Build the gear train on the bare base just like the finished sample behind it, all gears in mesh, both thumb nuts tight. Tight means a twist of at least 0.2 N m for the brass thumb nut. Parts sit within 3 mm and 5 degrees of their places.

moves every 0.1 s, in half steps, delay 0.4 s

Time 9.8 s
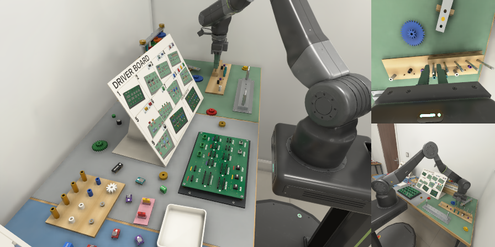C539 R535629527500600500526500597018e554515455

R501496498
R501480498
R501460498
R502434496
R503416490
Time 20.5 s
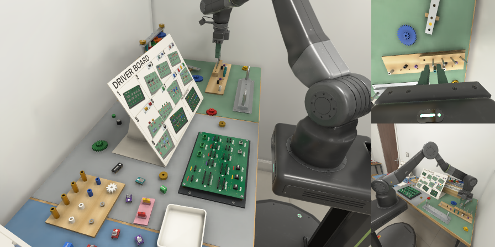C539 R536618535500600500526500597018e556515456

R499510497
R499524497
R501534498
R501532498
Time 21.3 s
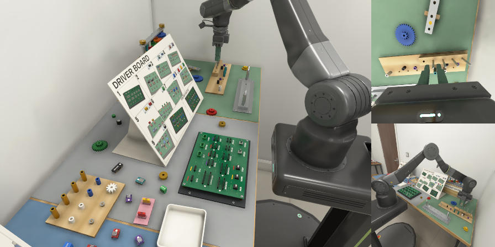C539 R537624535500600499526501597018e555518458

hold
hold
hold
hold
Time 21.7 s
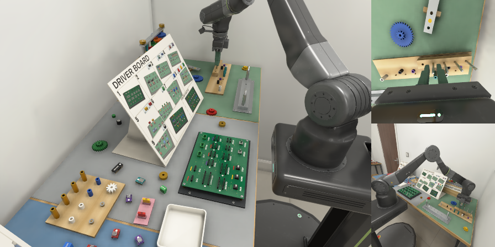C539 R537628535500600500526500597018e555520459

hold
R501498498502500501482
hold
R502498496500500500500
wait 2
R501498498
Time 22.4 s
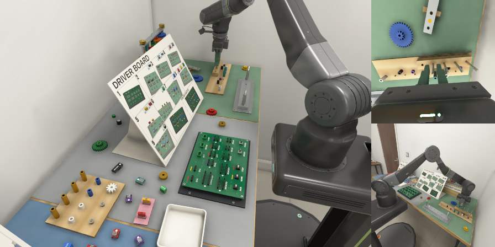C539 R536629535500600500526500597018e555520459

R501488498
R501472498
R502446496
R503422495
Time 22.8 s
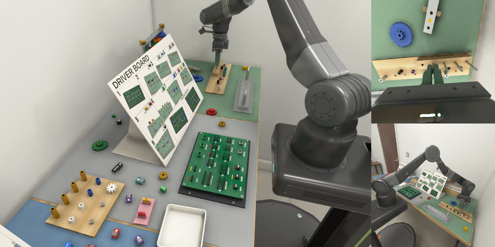C539 R537629535500600500526500597005e555520459

R507412483500502500500
R511416467500504500500
R519428444500520500500
R529442422500542500500
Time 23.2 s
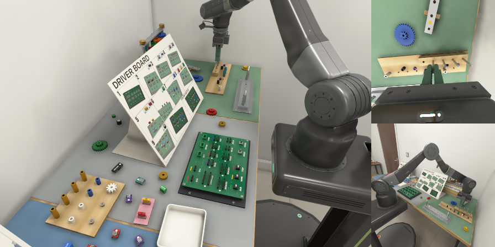C539 R537621535500600500526500597005e556517457

R535460407500562500500
R537476399498576499500
R537488399497582501500
R536496401499584502500
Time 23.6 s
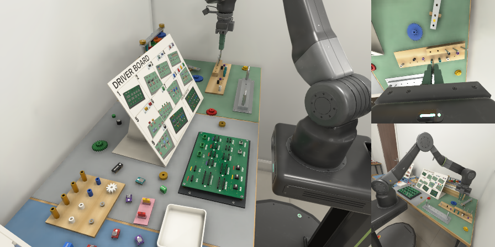C539 R541603524500600501541500591005e562501444

R535500403500586500500
R536500401498586499500
R536506401498582499500
R535516403498574499500
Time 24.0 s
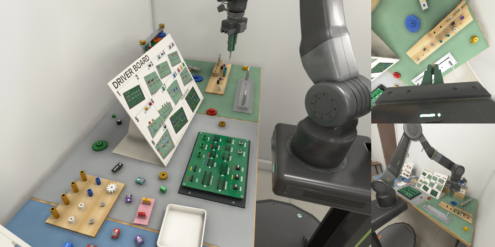C539 R547600505499600500581500559005e566491432

R530530416500558500500
R524546436500540500500
R515558456500524500500
R509562475
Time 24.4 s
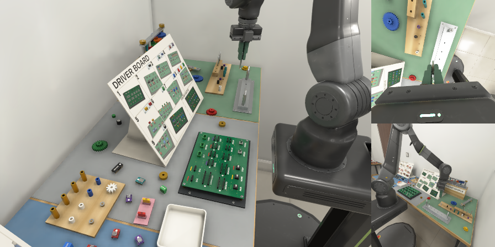C539 R556602482500600500600500494005e574482415

R504558489500502500500
R502548496
R499536497
R499526497
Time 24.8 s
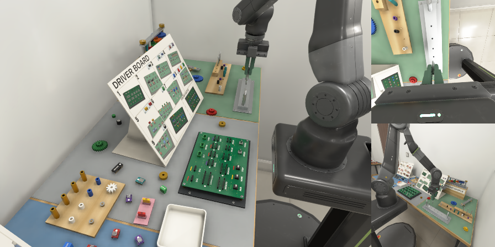C539 R560612472500600500597500474005e573481414

R501518498
R500510500
R501504498
hold
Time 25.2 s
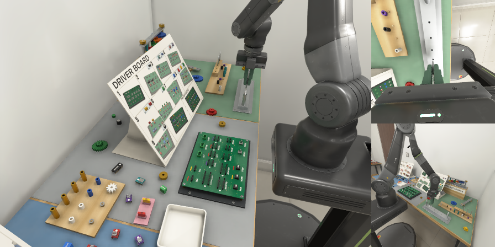C539 R560622472500600500597500474005e569485422

hold
hold
R498500499
hold
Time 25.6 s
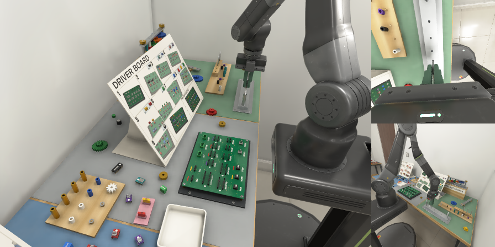C539 R560624472500600500597500474005e568486424

R499504497
R499508497
R499510497
R501510498
R501510498
R501510498
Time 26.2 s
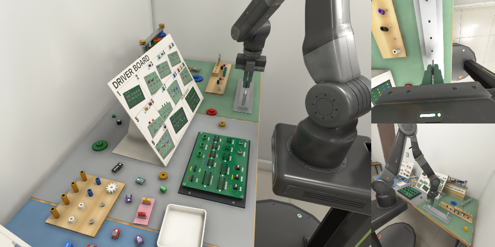C539 R560625472500600500597500474005e568487425

R499510497
R499510497
R501510498
R501506498
